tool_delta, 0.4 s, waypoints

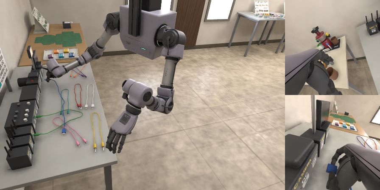R -706 855 1361, -35 93 -12, -17 6 98, 7, tips 16 31 108, 22 61 109, 5 45 62, -12 44 55, -28 40 51. L -57 635 576, 0 100 0, 66 0 75, 96, tips 15 12 123, 26 -106 124, 5 -106 125, -16 -106 122, -40 -102 103. Base. Camera 897, 4 57 82, 100 -6 0

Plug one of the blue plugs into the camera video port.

R500509509500501501493t502511495i499489494m500500500r500500500l500499500 L500500500t500500500i500500500m500500500l500500500 B500500500
